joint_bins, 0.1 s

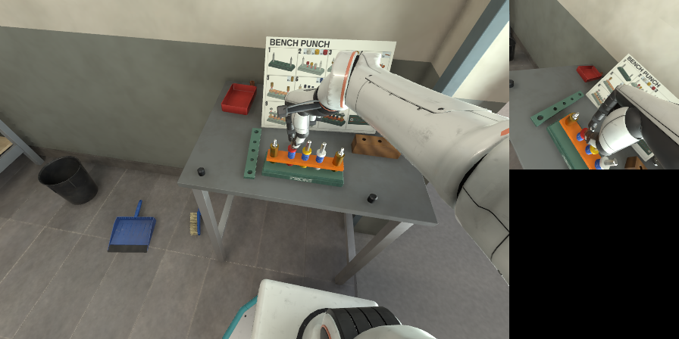R joints -13 -15 123 0 41 -28, 516 155 132, 2 1 -100, 92 40 2, 0, tips 22 50 176, 23 78 178, 9 64 89, -14 61 79, -31 59 72. Torso joints 376. Base. Camera 15 171 597, 62 12 -78, 19 -98 0

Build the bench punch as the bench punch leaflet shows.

128 128 128 128 128 128 0 128 128 128 128 128 128 128 128 128 128 128 128 128 128 128 128 128 128 128
